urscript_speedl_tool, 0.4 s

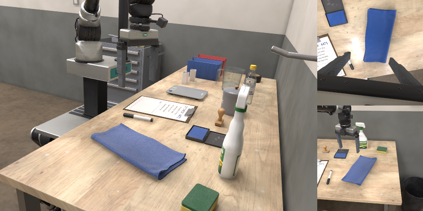R -53 234 825, 1 100 -1, -68 0 -73, 128. Camera 463, 3 36 93, 100 -8 0

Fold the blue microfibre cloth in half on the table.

speedl(in_tool([-0.003, 0.000, -0.002, 0.00, 0.00, 0.00]), a=5)
rq_move(0)
